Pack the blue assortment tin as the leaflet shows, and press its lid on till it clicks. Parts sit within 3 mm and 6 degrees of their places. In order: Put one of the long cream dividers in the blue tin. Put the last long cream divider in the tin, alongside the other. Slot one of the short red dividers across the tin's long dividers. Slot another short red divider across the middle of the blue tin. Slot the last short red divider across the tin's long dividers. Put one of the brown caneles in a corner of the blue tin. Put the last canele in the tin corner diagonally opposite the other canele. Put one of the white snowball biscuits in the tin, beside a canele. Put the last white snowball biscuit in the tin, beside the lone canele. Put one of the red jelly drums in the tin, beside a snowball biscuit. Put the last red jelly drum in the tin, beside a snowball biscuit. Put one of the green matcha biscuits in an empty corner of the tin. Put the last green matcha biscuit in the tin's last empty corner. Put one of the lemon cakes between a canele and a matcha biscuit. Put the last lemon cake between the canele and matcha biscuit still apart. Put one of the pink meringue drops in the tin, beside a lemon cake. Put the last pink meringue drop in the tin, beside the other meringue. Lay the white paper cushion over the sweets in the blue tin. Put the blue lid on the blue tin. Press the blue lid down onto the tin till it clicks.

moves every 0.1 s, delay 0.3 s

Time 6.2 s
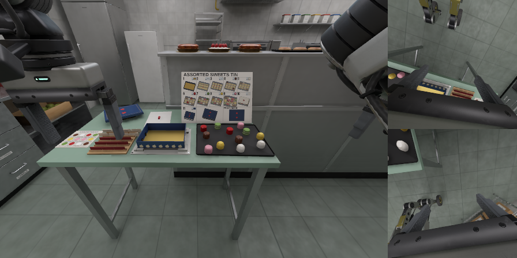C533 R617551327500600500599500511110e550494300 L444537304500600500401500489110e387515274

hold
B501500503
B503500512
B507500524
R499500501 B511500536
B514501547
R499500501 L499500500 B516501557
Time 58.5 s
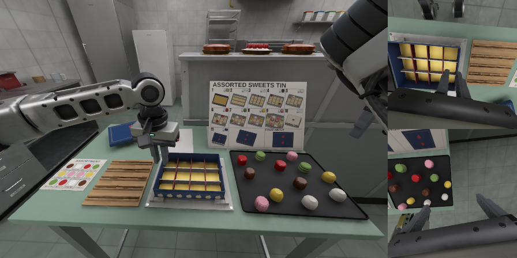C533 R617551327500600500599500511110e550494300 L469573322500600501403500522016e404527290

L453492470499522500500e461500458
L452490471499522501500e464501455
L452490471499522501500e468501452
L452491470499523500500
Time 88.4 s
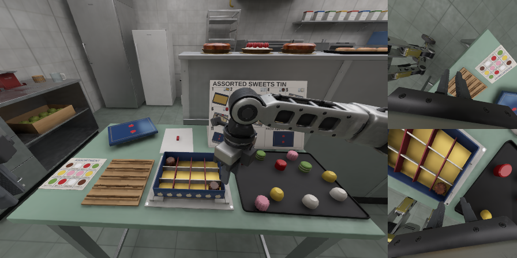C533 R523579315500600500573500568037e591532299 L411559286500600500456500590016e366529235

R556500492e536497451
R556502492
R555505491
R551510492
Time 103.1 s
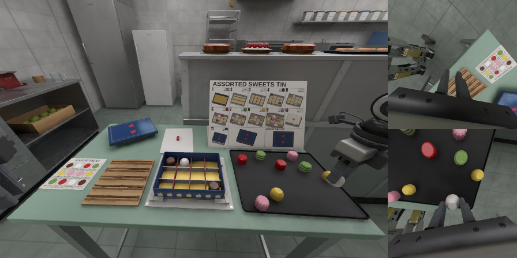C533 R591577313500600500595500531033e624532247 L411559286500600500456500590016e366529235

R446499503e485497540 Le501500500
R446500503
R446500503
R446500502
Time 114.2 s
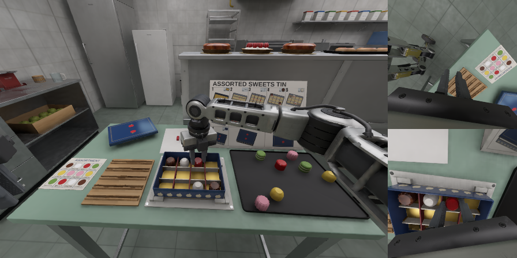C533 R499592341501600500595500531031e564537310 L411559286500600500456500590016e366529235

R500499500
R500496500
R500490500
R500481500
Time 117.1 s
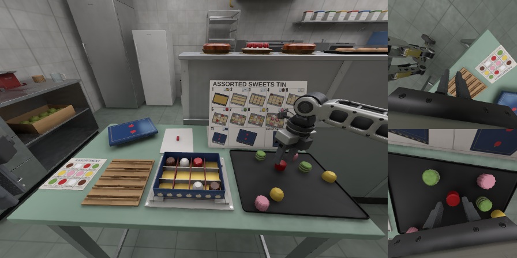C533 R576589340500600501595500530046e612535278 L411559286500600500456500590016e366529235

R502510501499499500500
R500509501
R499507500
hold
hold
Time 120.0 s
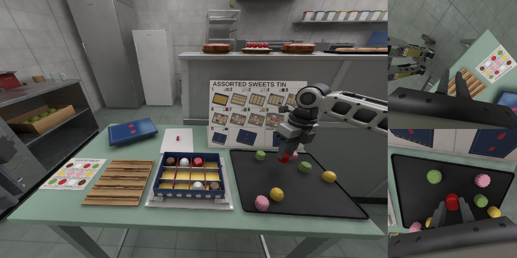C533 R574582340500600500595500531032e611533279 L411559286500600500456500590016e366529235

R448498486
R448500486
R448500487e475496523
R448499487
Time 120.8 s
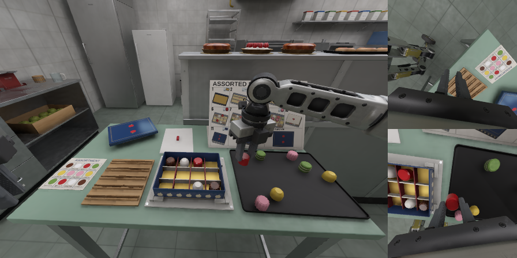C533 R532575329501600500595500531032e595529296 L411559286500600500456500590016e366529235

R447501486e457495517
R449502486
R452503486
R461507489
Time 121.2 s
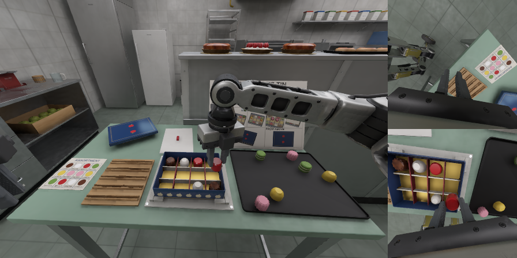C533 R509575323500600500595500530032e579529305 L411559286500600500456500590016e366529235

R472511493
R486516497
R496519499
R500517500
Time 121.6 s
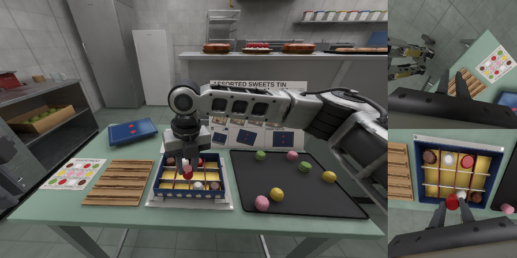C533 R489576317500600500595500530032e561528310 L411560286500600500456500590016e366529235

R500512500
R500506500
hold
hold
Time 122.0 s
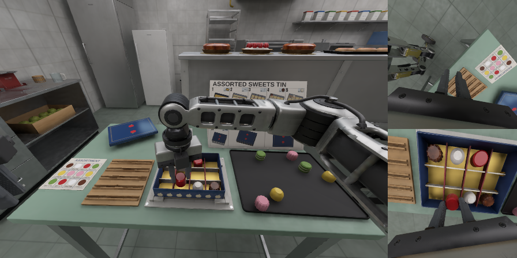C533 R485584316500600500595500530032e557532311 L411559286500600500456500590016e366529235

R500508500
R500515500501499499500
R500516500
R500512500
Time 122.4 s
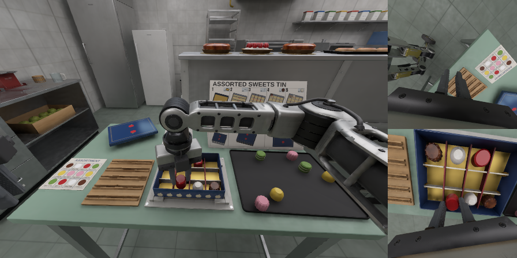C533 R485585316500600500595500530032e557533311 L411559286500600500456500590016e366529235

R500506500
R500502500
hold
hold
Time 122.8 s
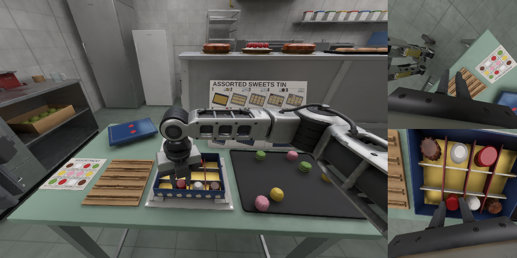C533 R485591316501600500595499531032e557536311 L411559286500600500456500590016e366529235

R500500500500500500508
hold
hold
hold
R500499500
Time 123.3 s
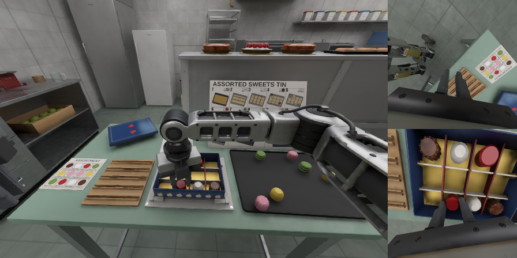C533 R485592316501600501595499531040e557536311 L411559286500600500456500590016e366529235

R500495500
R500490500
R500481500
R503474501e503484500 Le500500500
R518476503500502500500e516486498
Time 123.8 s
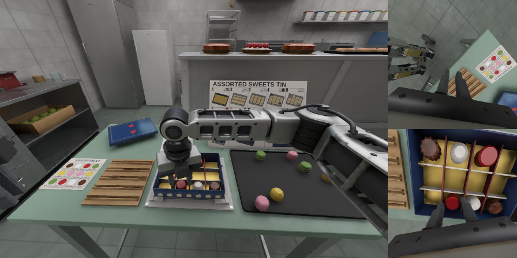C533 R485590316501600501595499531040e557536311 L411559286500600500456500590016e366529235

R535483506500503500500e532492495
R547491508499504500500e543497491
R552496509499505500507e549497486
R554499510500506500500
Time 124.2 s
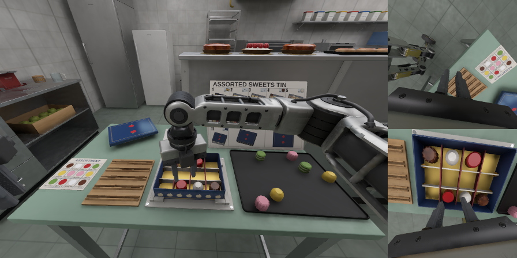C533 R490581317500600501596499529040e560531310 L411560286500600500456500590016e366529235

R553499510500507500500
R553499509500507500500
R553500509500506499500
R553501510500506499500
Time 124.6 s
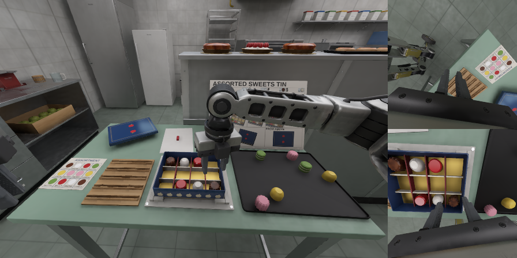C533 R513579321500600501598500522047e580530305 L411559286500600500456500590016e366529235

R553501511499506500500
R553501510499506500500
R553501509500507499500e527499471
R553500509500507499500e523496472
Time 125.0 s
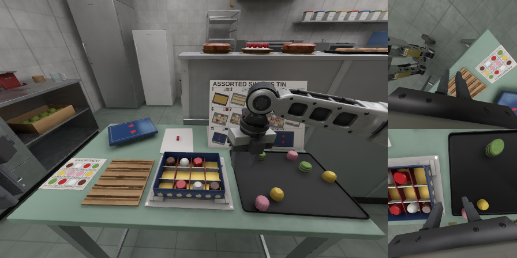C533 R536579326500600500599500512047e598531294 L411559286500600500456500590016e366529235

R553500510500506500500
R553500510500506500500
R553501509500506499500
R552504509500507499500
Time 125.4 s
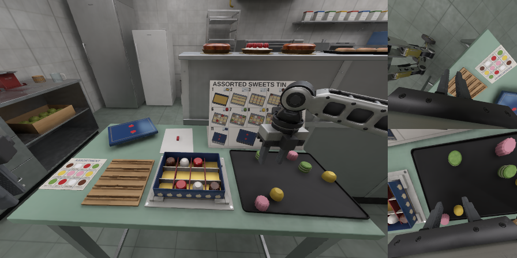C533 R559579330500600500600500503047e610531282 L411559286500600500456500590016e366529235

R550508509500506500500
R546515509500505500500
R540521507500505499500
R528519504
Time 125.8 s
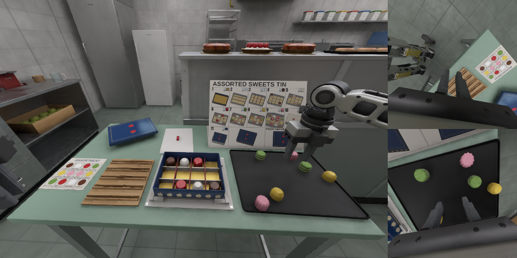C533 R582580334500600500600500493047e616532272 L411559286500600500456500590016e366529235

R515512502501501500500
R506505501
hold
hold
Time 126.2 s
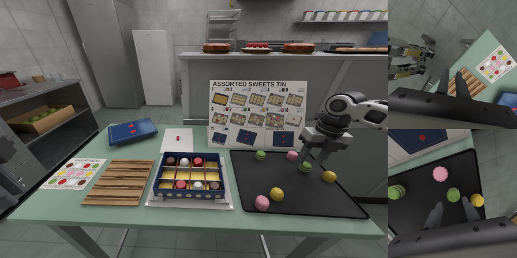C533 R596588337500600499599500488047e618534268 L411559286500600500456500590016e366529235

hold
R500500500
R500501501
R499506501
R499510501
R499510500
R500508500500500499500
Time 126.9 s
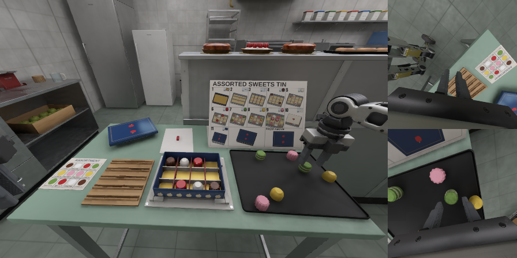C533 R597589337500600500599500488047e618534267 L411559286500600500456500590016e366529235

R500505500
hold
hold
R500500500500500500488
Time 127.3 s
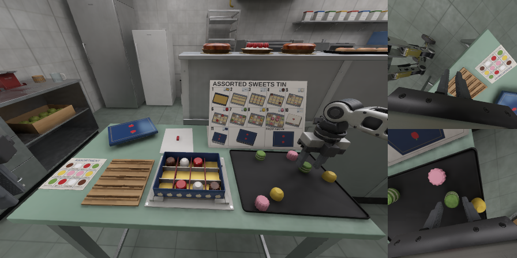C533 R597593337500600500599500488047e618535268 L411559286500600500456500590016e366529235

hold
hold
hold
hold
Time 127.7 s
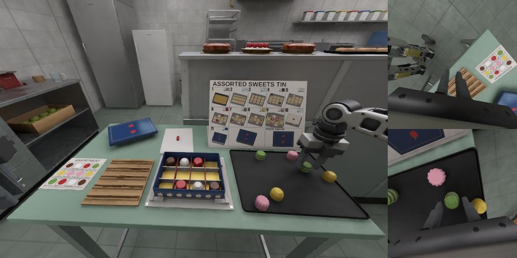C533 R597593337501600500599499488045e618535268 L411559286500600500456500590016e366529235

hold
R500499499499500501500
R499499498499500501497
hold
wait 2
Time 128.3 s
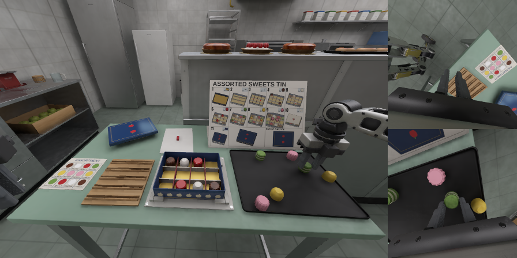C533 R597593337500600499599500488035e618535268 L411559286500600500456500590016e366529235

hold
hold
hold
R501500500
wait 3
R500496501
R500490501
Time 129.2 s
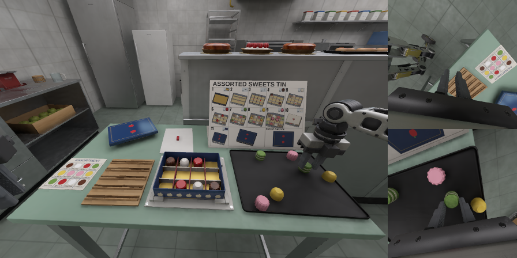C533 R597593337500600499599500488033e618535268 L411559286500600500456500590016e366529235

R500479500
R497471499
R485468500501503500500e499491504
R470469501500507500500e494490510
R456478502500510500500e490493518
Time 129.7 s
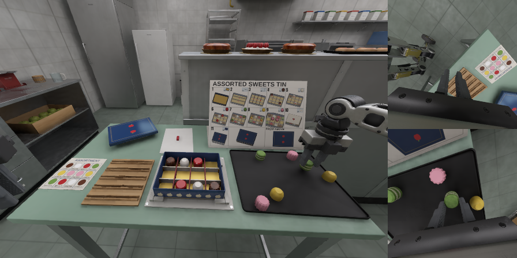C533 R597588337500600499599500488033e618534268 L411559286500600500456500590016e366529235

R448490502500512500500e488498522 L500501500
R445496503500513500500e484498526
R444499503500514500500e482497527
R443500503500514500500e479498528
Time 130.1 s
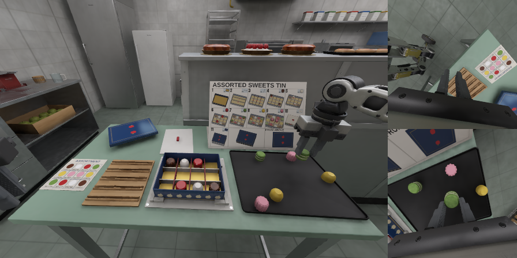C533 R585577337500600500598500479033e616531272 L411560286500600500456500590016e366529235

R444500503500514501500e475498530
R444500503500513501500e473499529
R444501503500513501500e468498530
R444501503500514500500e466497528
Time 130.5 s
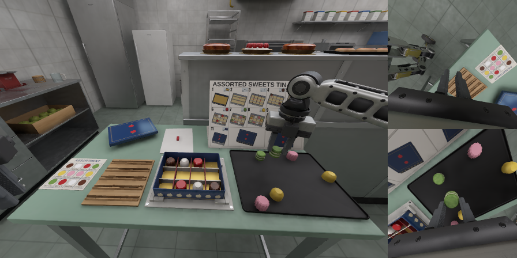C533 R561575338501600500591500459033e608530284 L411559286500600500456500590016e366529235

R444499502500514500500
R444500502500514500500
R447503502500513501500
R456506502500509501500
